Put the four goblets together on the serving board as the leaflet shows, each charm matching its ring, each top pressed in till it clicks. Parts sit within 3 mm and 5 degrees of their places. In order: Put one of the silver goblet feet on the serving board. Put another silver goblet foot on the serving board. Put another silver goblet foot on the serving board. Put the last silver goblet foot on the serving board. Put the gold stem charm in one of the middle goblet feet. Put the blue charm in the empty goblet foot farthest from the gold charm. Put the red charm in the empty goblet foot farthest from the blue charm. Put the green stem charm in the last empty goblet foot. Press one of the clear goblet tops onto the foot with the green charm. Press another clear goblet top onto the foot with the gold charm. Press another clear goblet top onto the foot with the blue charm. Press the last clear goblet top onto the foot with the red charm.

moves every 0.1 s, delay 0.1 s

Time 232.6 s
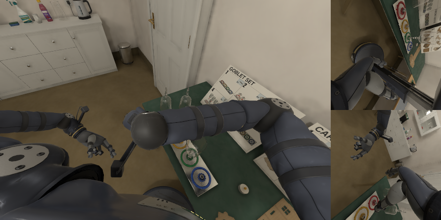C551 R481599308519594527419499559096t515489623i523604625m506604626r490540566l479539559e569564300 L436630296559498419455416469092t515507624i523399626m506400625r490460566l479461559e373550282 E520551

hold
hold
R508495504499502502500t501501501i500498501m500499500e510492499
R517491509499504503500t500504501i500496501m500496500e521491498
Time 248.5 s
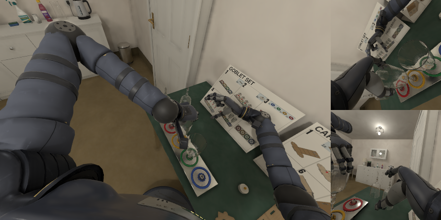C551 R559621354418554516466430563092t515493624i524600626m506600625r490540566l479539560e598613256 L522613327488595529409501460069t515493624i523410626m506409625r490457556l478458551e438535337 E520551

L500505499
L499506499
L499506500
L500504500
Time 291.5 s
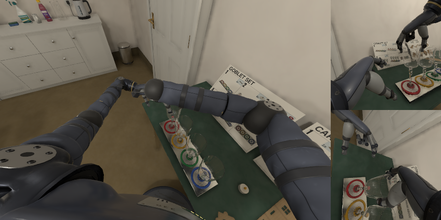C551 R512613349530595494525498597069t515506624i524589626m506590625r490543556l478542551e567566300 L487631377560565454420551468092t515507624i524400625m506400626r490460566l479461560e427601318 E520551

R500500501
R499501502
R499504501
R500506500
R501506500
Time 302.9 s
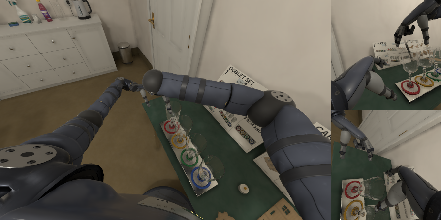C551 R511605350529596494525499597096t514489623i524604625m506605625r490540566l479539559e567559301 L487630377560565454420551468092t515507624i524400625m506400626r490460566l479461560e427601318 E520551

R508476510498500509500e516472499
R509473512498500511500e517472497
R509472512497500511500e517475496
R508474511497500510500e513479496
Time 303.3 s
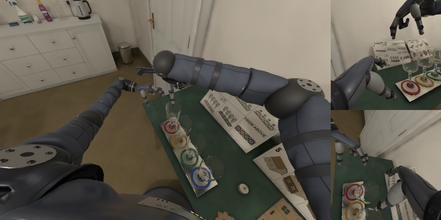C551 R514595355516598490525506597096t514489623i524604625m506605625r490540566l479539559e573549301 L487631377560565454420551468092t515507624i524400625m506400626r490460566l479461560e428601318 E520551

R505479508498500507500e509487497
R503487505499500504500e505495498
hold
hold
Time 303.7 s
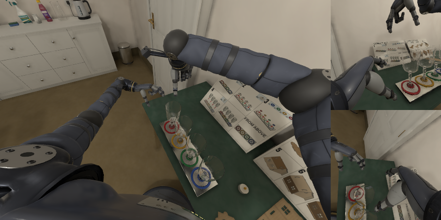C551 R515587358507599487524511596096t514489623i524604625m506605625r490540566l479539559e577542300 L487630377560565454420551468092t515507624i524400625m506400626r490460566l479461560e427601318 E520551

R500499500
hold
hold
hold
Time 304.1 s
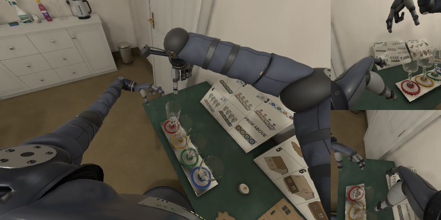C551 R515587358507599487524511596096t514489623i524604625m506605625r490540566l479539559e577542300 L487630377560565454420551468092t515507624i524400625m506400626r490460566l479461560e427601318 E520551

hold
hold
hold
hold
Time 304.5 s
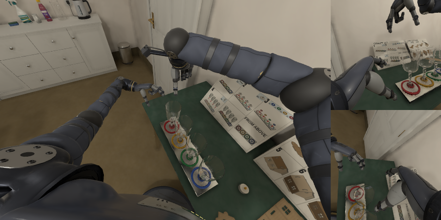C551 R515587358507599487524511596096t514489623i524604625m506605625r490540566l479539559e577542300 L487630377560565454420551468092t515507624i524400625m506400626r490460566l479461560e427601318 E520551

done
